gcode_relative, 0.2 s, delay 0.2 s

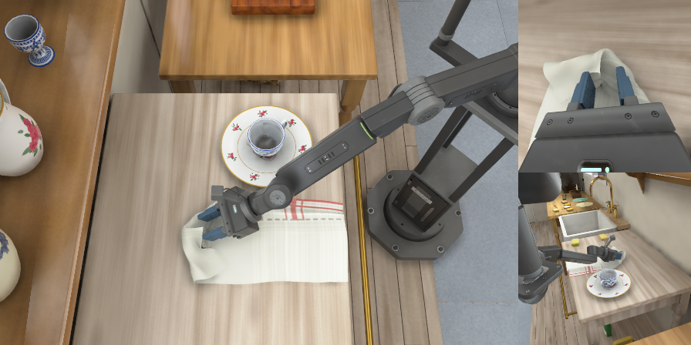R 738 -272 32, 78 -42 -47, -47 -88 0, 36. Camera 862 46 1039, -27 -30 -92, -72 70 -2

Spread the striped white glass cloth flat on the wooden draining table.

G91 G1 X0.2 Y0.0 Z-0.9
